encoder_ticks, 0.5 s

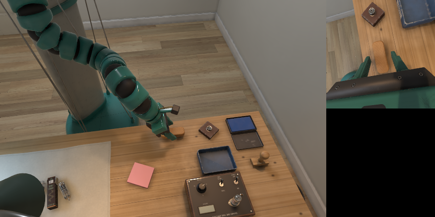R joints 26 7 -29 25 -30 -36 -69, 682 -125 46, 35 36 -87, 71 -70 0, 58. Torso joints 679. Camera 925 -527 796, -35 50 -79, 81 59 1
2344,2128,1720,2335,1703,1635,1261,58,679

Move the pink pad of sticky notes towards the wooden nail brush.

2369,2136,1705,2370,1617,1607,1251,101,680
